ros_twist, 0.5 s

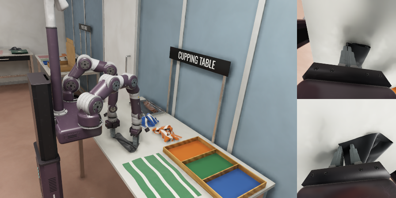R 429 -34 13, 0 0 -100, -79 -62 0, 24. L 315 119 24, 0 0 -100, 100 0 0, 1. Base. Camera -264 -1235 885, 51 78 -36, 85 -52 6

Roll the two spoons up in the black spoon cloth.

right_twist: {linear: {x: 0.001, y: -0.001, z: -0.001}, angular: {x: 0.00, y: 0.01, z: 0.00}}
right_gripper: {position: 0.013}
left_twist: {linear: {x: 0.000, y: 0.000, z: 0.000}, angular: {x: 0.00, y: 0.00, z: 0.00}}
left_gripper: {position: 0.000}
cmd_vel: {linear: {x: 0.000, y: 0.000}, angular: {z: 0.000}}
